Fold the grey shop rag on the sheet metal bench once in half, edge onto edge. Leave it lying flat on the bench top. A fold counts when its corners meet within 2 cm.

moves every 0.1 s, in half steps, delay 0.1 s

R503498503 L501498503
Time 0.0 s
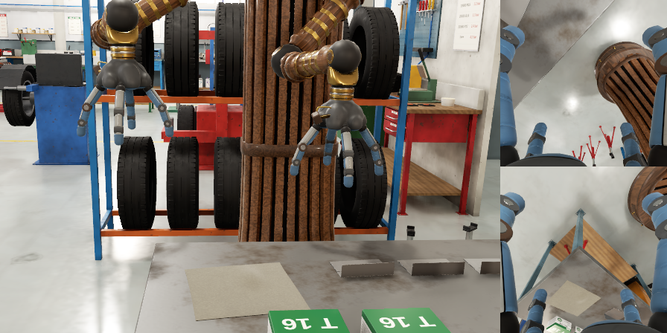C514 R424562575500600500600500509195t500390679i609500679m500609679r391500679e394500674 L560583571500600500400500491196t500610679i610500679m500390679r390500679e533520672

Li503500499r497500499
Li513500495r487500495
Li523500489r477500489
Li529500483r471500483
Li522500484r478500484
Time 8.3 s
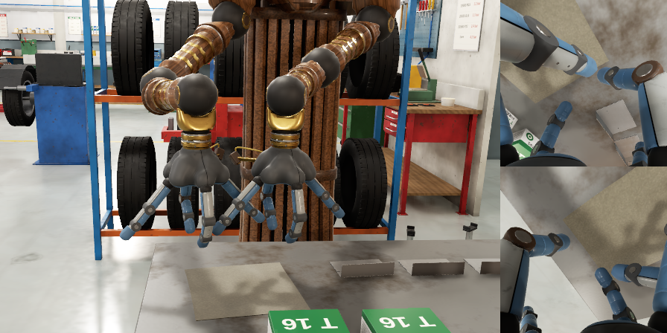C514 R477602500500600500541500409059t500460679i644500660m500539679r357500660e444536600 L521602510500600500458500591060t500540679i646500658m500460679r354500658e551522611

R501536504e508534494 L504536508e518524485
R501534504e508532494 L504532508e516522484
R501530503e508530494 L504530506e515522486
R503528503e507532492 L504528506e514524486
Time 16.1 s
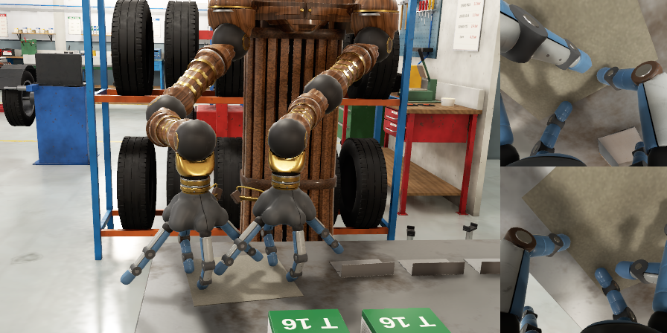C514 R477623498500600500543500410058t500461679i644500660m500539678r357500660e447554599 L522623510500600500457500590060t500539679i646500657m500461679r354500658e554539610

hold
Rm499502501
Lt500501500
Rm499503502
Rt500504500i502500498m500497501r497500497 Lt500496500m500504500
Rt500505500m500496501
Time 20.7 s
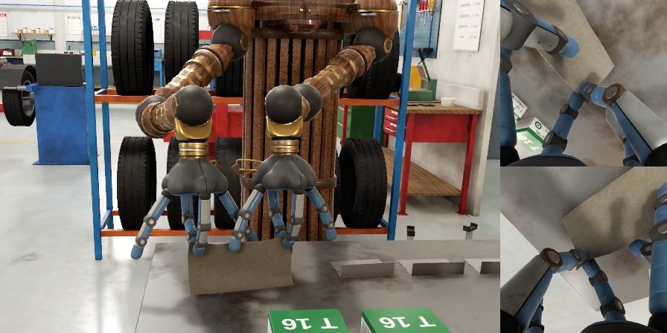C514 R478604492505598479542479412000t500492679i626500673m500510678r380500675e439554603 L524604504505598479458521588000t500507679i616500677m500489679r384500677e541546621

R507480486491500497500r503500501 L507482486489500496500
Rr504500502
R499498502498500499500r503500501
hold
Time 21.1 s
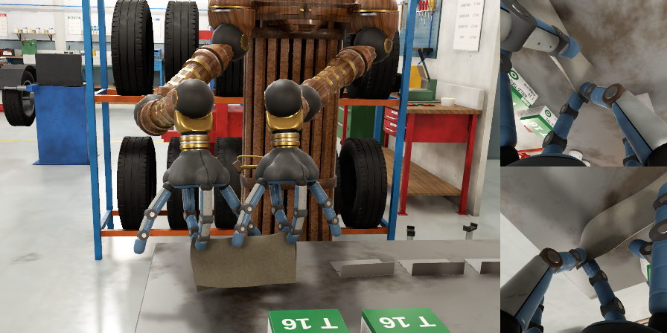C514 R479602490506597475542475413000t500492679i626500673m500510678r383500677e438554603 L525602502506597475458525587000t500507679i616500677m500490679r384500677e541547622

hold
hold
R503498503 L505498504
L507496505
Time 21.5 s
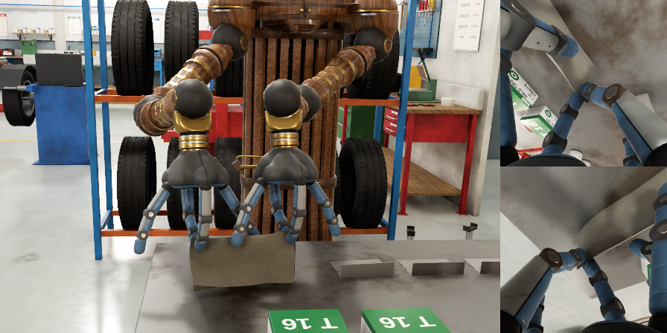C514 R479602490506597475542474413000t500492679i626500673m500510678r385500677e438554604 L525602502506597475458526587000t500507679i616500677m500489679r384500677e541547622

L504496506
hold
L503498503
hold
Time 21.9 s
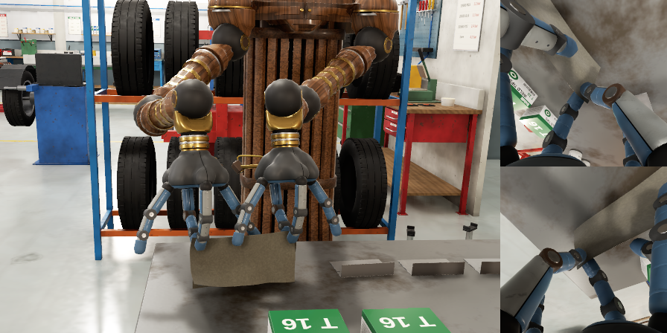C514 R479602490506597475542474413000t500492679i626500673m500510678r385500677e438554604 L525601502506597475458525587000t500507679i616500677m500489679r384500677e540547622

hold
hold
hold
hold
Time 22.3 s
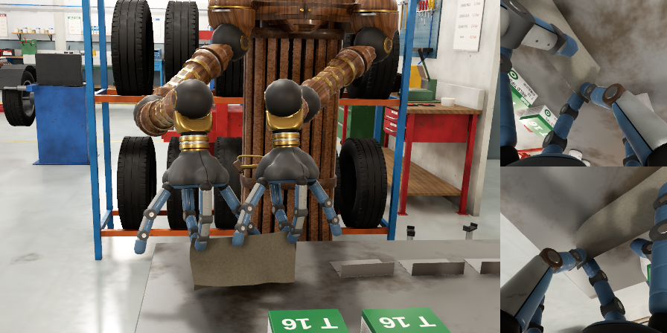C514 R479602490506597475542474413000t500492679i626500673m500510678r385500677e438554604 L525601502506597475458526587000t500507679i616500677m500489679r384500677e541547622

hold
hold
hold
hold
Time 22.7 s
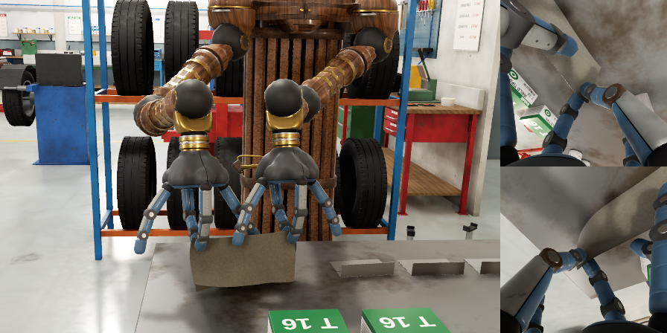C514 R479602490506597475542474413000t500492679i626500673m500510678r385500677e438554604 L525601502506597475458526587000t500507679i616500677m500489679r384500677e541547622

hold
hold
hold
hold
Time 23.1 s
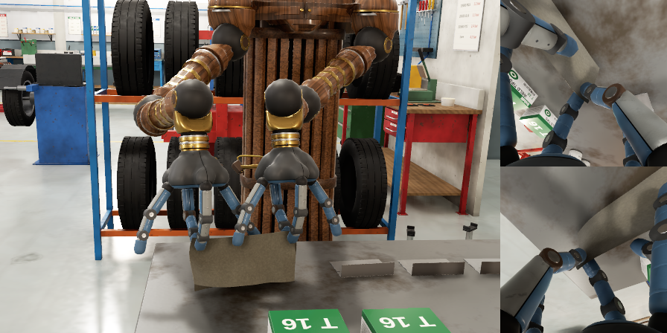C514 R479602490506597475542474413000t500492679i626500673m500510678r385500677e438554604 L525601502506597475458526587000t500506679i616500677m500489679r384500677e541547622

hold
hold
hold
hold
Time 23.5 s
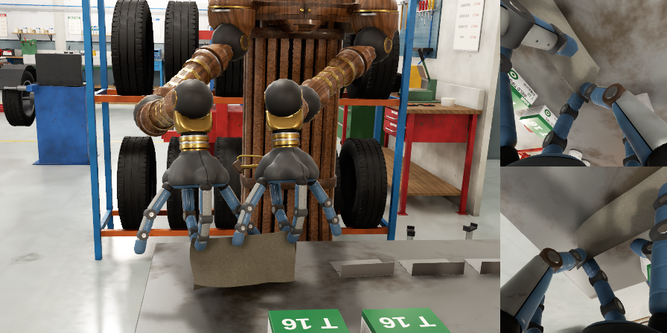C514 R479602490506597475542474413000t500492679i626500673m500509678r385500677e438554604 L525601502506597475458526587000t500506679i616500677m500489679r384500677e541547622

hold
hold
hold
hold
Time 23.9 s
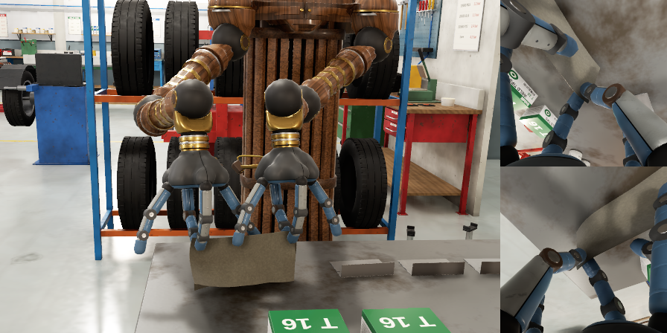C514 R479602490506597475542474413000t500492679i626500673m501509678r385500677e438554604 L525601502506597475458526587000t500507679i616500677m500490679r384500677e541547622

hold
hold
hold
hold
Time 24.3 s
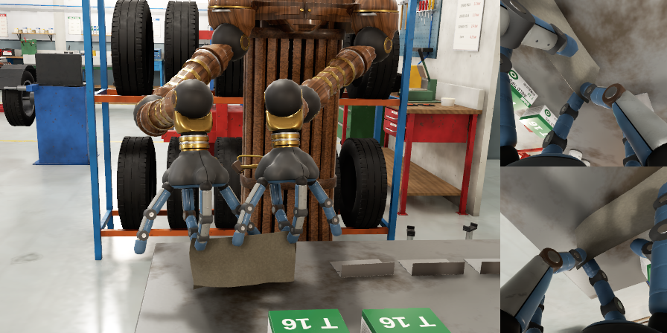C514 R479602490506597475542474413000t500492679i626500673m501509678r385500677e438554604 L525601502506597475458526587000t500506679i616500677m500490679r384500677e541547622

hold
hold
hold
hold
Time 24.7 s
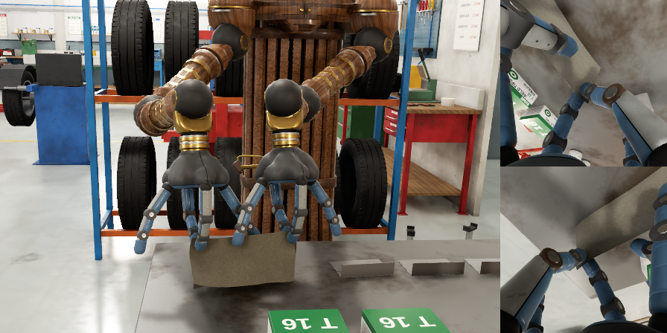C514 R479602490506597475542474413000t500492679i626500673m501509678r385500677e438554604 L525601502506597475458526587000t500506679i616500677m500490679r384500677e541547622

hold
hold
hold
hold
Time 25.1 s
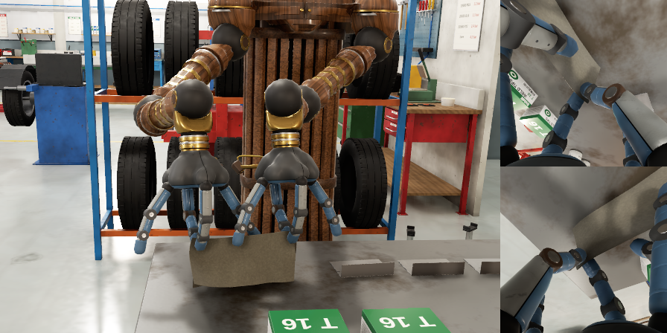C514 R479602490506597475542474413000t500492679i626500673m501509678r385500677e438554604 L525601502506597475458526587000t500506679i616500677m500490679r384500677e541547622

hold
hold
hold
hold
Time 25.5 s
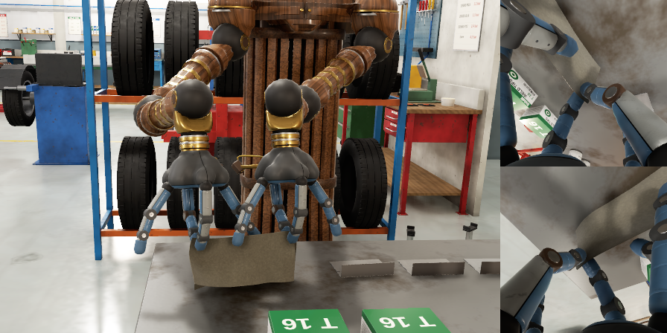C514 R479602490506597475542474413000t500492679i626500673m501509678r385500677e438554604 L525601502506597475458526587000t500506679i616500677m500490679r384500677e541547622

hold
hold
hold
hold
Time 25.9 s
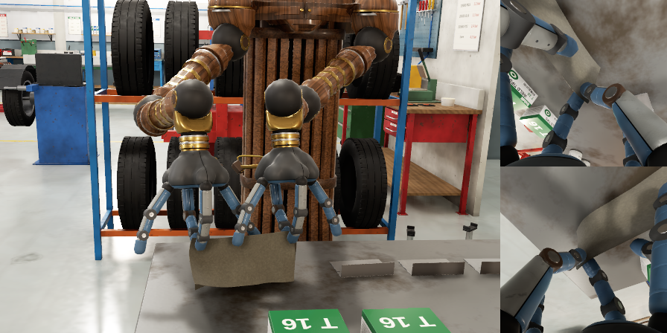C514 R479602490506597475542474413000t500492679i626500673m501509678r385500677e438554604 L525601502506597475458526587000t500507679i616500677m500490679r384500677e541547622

hold
hold
hold
hold
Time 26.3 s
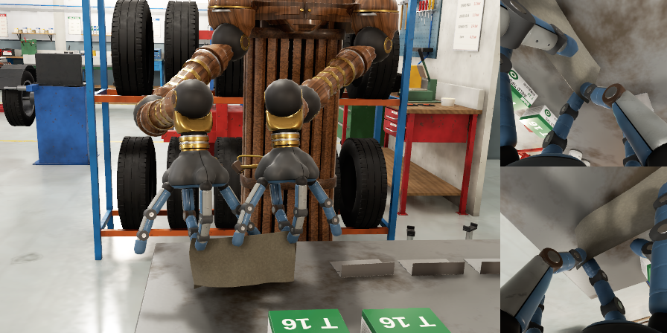C514 R479602490506597475542474413000t500492679i626500673m501509678r385500677e438554604 L525601502506597475458526587000t500507679i616500677m500490679r384500677e541547622

hold
hold
hold
hold
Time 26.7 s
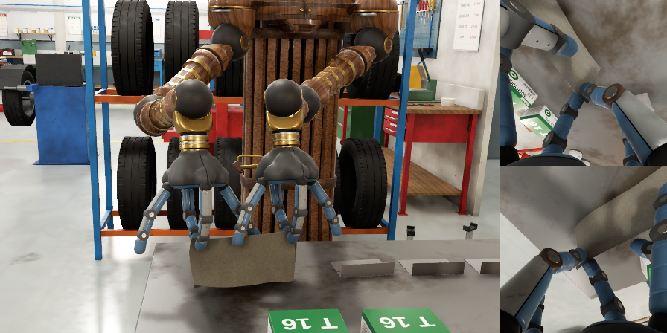C514 R479602490506597475542474413000t500492679i626500673m501509678r385500677e438554604 L525601502506597475458526587000t500507679i616500677m500490679r384500677e541547622

hold
hold
hold
hold
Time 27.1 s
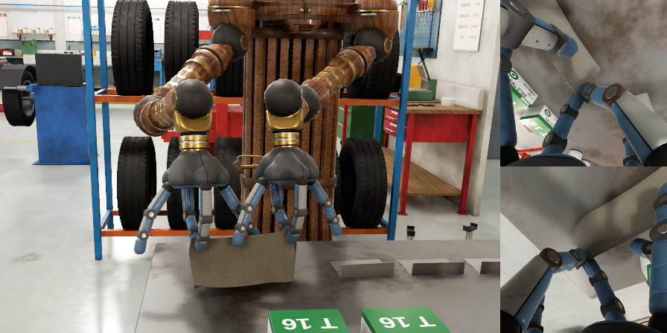C514 R479602490506597475542474413000t500492679i626500673m501509678r385500677e438554604 L525601502506597475458526587000t500507679i616500677m500490679r384500677e541547622

hold
hold
hold
hold
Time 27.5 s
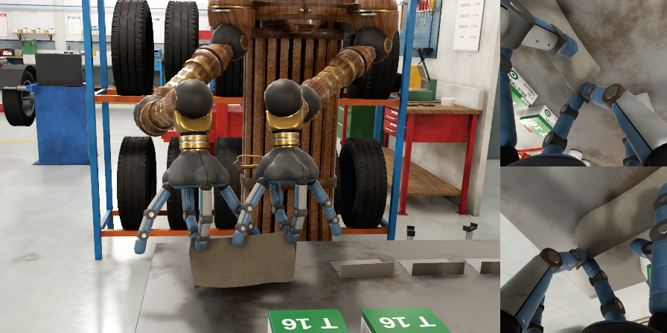C514 R479602490506597475542474413000t500492679i626500673m501509678r385500677e438554604 L525601502506597475458526587000t500507679i616500677m500490679r384500677e541547622

hold
hold
hold
hold
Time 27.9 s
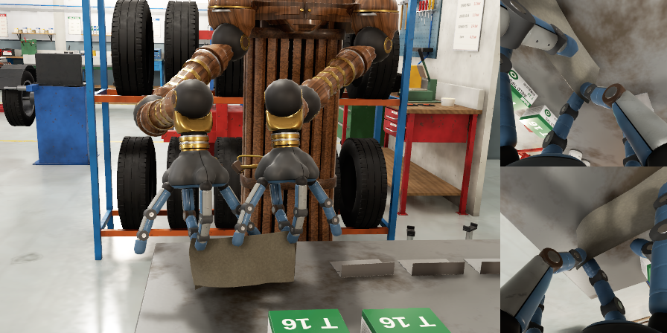C514 R479602490506597475542474413000t500492679i627500673m501509678r385500677e438554604 L525601502506597475458526587000t500507679i616500677m500490679r384500677e541547622

hold
R499506515 L501508515
R494514530 L496516528
R490516547 L490518545
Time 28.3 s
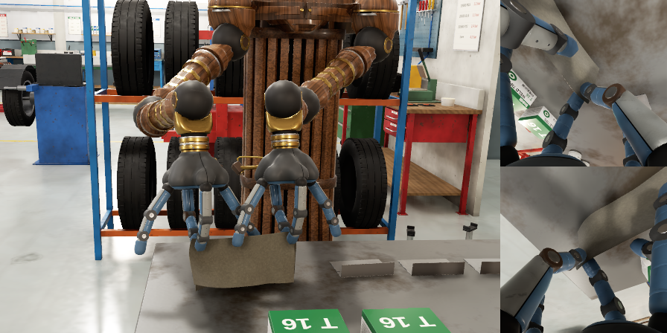C514 R479603492506597475542474413000t500492679i627500673m501509678r385500677e437555605 L525603504506597475458525587000t500507679i616500677m500490679r384500677e540548623

R486512559 L487514561e477536543
R484516569502500501500 L486516571502500501500e474536550
R485522573506500502500 L485522573504500501500
R486536569513500505500 L487538567512498502500
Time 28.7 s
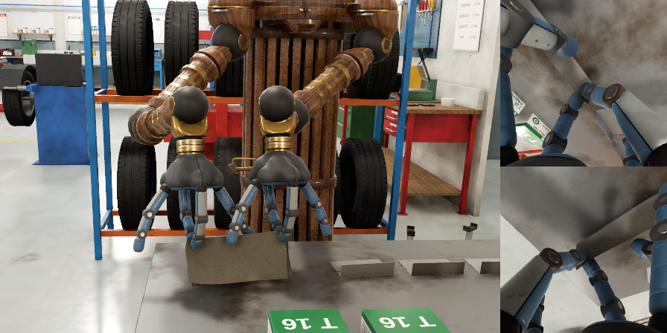C514 R475607504506597475542475413000t500492679i627500673m501509678r385500677e432564614 L521607517505597475458525587000t500507679i616500677m500490679r384500677e535558635

R487548561521500505500e495512513 L490550560522498504500
R488548551525500507500e501500498 L490548552526500505500
R490542545525500507500 L490542545525500507500
R491530537523500506500 L493530538523500506500
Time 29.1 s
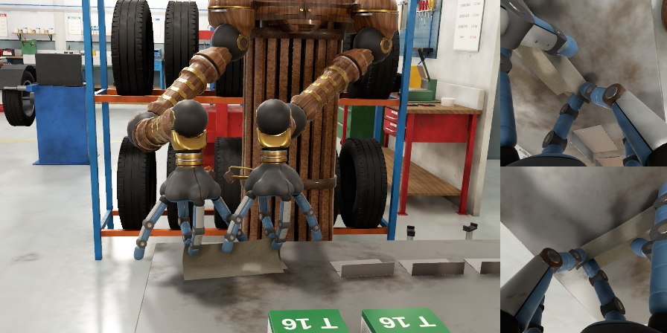C514 R472618518502600491543491410000t500492679i627500673m501509678r385500677e430568619 L518618531502600491457509590000t500507679i616500677m500490679r384500677e533563640

R495520528520500505500 L499522527520500505500
R499510515 L499510515
R502502507504500501500
L503498503502500501500
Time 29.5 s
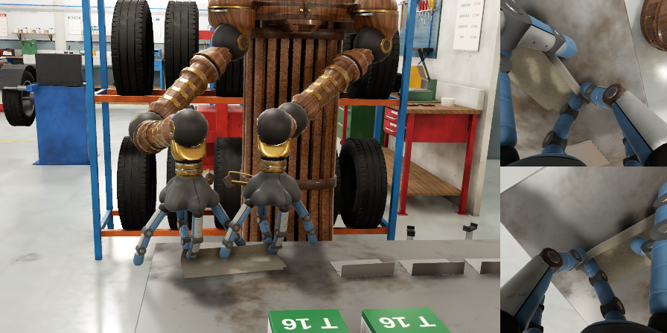C514 R471621522500600499543499410000t500492679i627500673m501509678r385500677e431568618 L517621534500600499457501590000t500506679i616500677m500490679r384500677e534562638

R501498503
Ri503500498m499459467r499500500 Lt500470478m500542466
R501500503t500519485i505500496m499471478r492500496 Lt500480485i508500496m500531476r492500496
R501500504t500499495i508500494m499495493r480500489 L502498505t500502496i517500491m500506492r483500491
R499500508t500485500i515500488m499513500r478500487 L501498509502500501500t500518501i521500488m500488499r472500482
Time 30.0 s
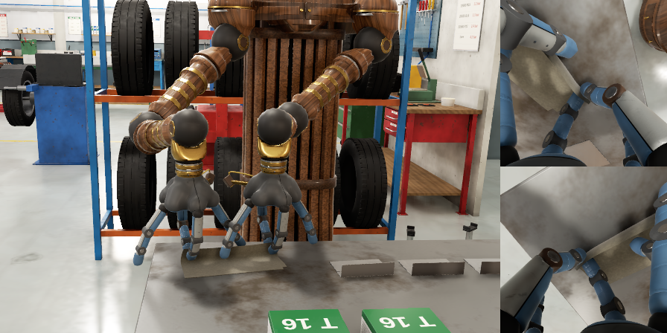C514 R471621522500600500543500410000t500491679i627500672m501509678r383500676e431568617 L517621534500600500457500590000t500507679i617500676m500489679r383500677e534561638

R500498513t500485501m499517502r479500486 L500498513t500518501i516500489m500485501
R498496516t500486502i513500490m500518504r487500490 L499496515t500516501i511500491m500484503
R497496520t500495501m500508502 L497498520t500505500i510500492m500492502r495500496
R496498522t500499500i505500496m500502501 L496500524t500499500m500498501
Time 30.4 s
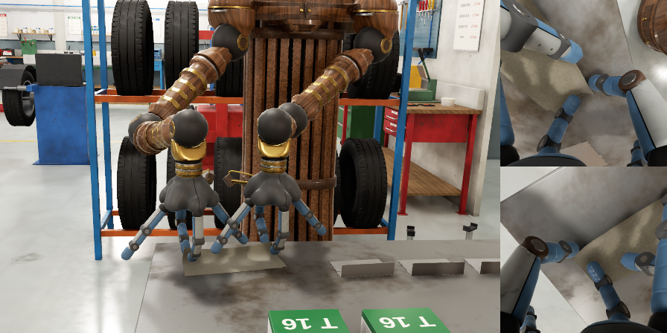C514 R470621524500600500543500410028t500475679i636500666m500523678r356500660e430569619 L517621536499600501457499590029t500525679i639500663m500477678r356500660e534562639

R496500522502500501500t500501500i505500496m500499500r497500497 L496500524t500498500
R496500524i505500496 L496500524m500501500
R498500525t500501500i505500496 L496500524r498500498
R498500525i504500496e485498512 L496500524
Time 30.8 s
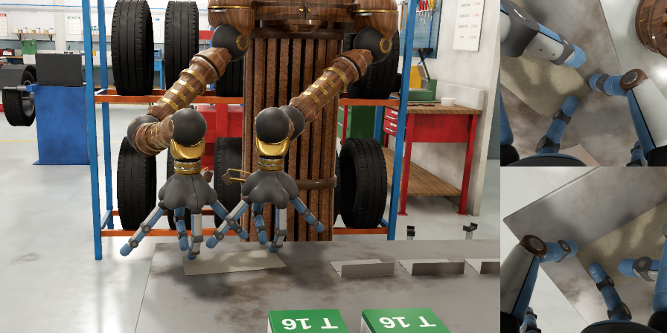C514 R469621529500600500543500410031t500474679i642500662m500525679r356500660e429571622 L516621541499600501457499590031t500525679i646500657m500475679r356500659e532565643

R496498524i503500497e478490509 L496498524
R495486521e473480505 L496488524e490498511
R495472520e466466501 L499472521e488492509
R492450516e456446493 L502452520e488488504
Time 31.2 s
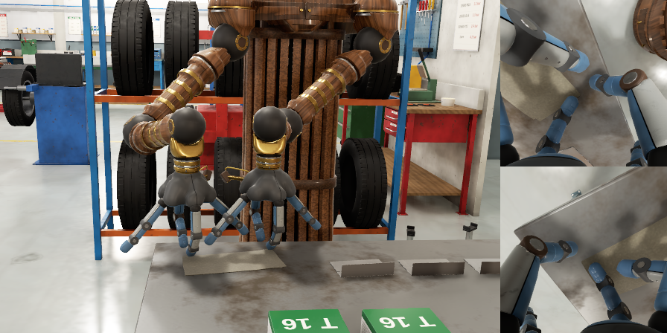C514 R468620534499600500543500410030t500475679i646500658m500525679r356500660e422568626 L514620546499600501457499590031t500525679i646500657m500475679r356500659e530567649

R485434514e449428488 L512436519e485482501
R474420508e441404486 L525420519e471462505
R463412502e439388487 L535414521e455442508
R456416499e450400493 L541418523e455438508
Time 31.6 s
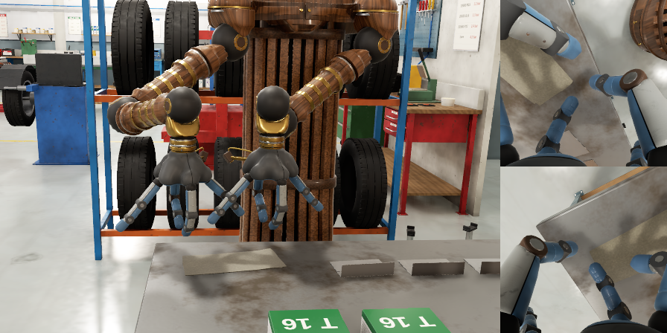C514 R463606536499600500543501410030t500475679i646500658m500525679r356500660e409549624 L518605550499600500457499590030t500525679i646500657m500475679r356500659e523560652

R454428499e460414499 L543430522501500498500e462442506
R461444497e474440501 L540446518e470448502
R469460498e487468502 L535462514e477458498
R483478500 L520480509e489474496
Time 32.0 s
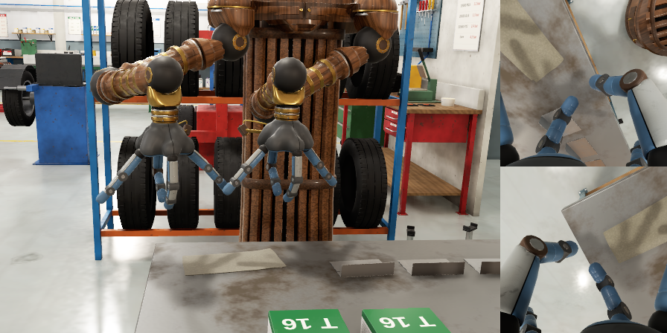C514 R454592535500600500543500410030t500475679i646500658m500525679r356500660e402535625 L526592554498600500457499590030t500525679i646500657m500475679r356500659e516550654

hold
L504498501
hold
hold
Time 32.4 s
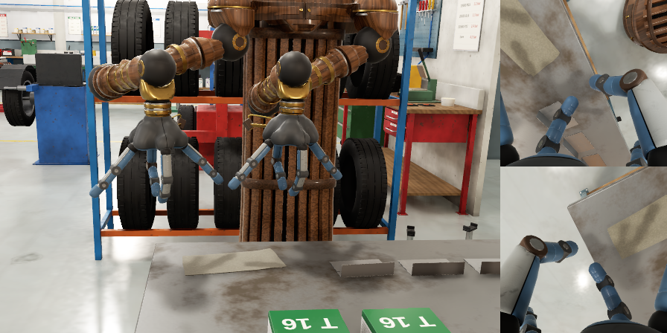C514 R452591535500600501543501410030t500475679i646500658m500525679r356500660e402535625 L528590555499600500457499590030t500525679i646500657m500475679r356500659e515549654

hold
hold
R501498503
hold
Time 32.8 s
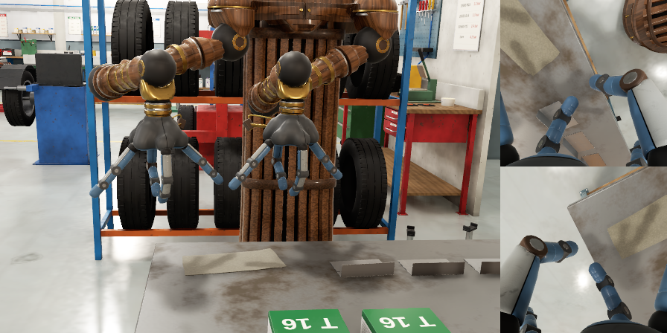C514 R452591535500600501543501410030t500475679i646500658m500525679r356500660e402535625 L528590555500600501457499590030t500525679i646500657m500475679r356500659e515549654

hold
hold
hold
hold
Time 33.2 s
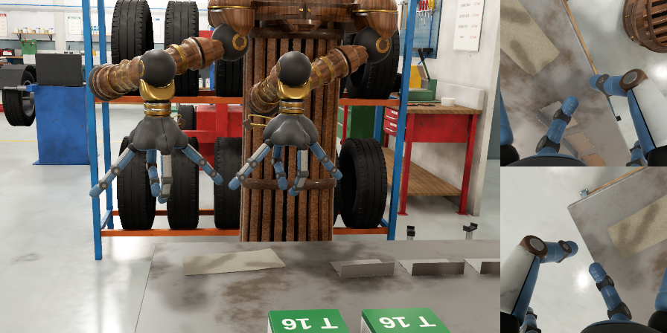C514 R452591535500600501543501410030t500475679i646500658m500525679r356500660e402535625 L528590555500600501457499590030t500525679i646500657m500475679r356500659e515549654

done
